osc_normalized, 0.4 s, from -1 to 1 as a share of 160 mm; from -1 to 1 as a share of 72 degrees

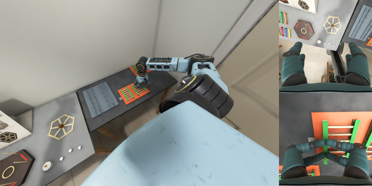R 410 -407 828, 0 0 -100, 24 97 0, 1, tips 19 -8 108, 19 9 108, -19 8 108, -19 -9 108. L 533 249 1180, 0 0 -100, 0 -100 0, 112, tips 19 66 131, 19 -66 131, -19 -66 131, -19 66 131. Base. Head -47 57. Camera 102 -52 1432, 38 -40 -84, -73 -69 0

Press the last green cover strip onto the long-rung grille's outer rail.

[-0.007, 0.002, -0.025, 0.000, 0.001, 0.012, 1.00, 0.000, 0.000, 0.000, 0.000, 0.000, 0.000, 0.000, 0.000, 0.000, 0.000, 0.000, 0.000, 0.000, 0.000, 0.000, 0.000, 0.000, 0.000, -1.00, 0.000, 0.000, 0.000, 0.000, 0.000, 0.000, 0.000, 0.000, 0.000, 0.000, 0.000, 0.000, 0.000, 0.000, 0.000, 0.000, 0.000]
